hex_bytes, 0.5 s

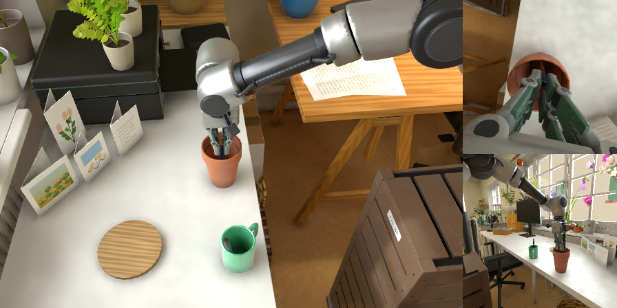R -35 723 676, -1 100 9, -100 0 -10, 9. Camera 871, -1 75 66, 100 1 0

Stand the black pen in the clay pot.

8078027FC800800800CE1
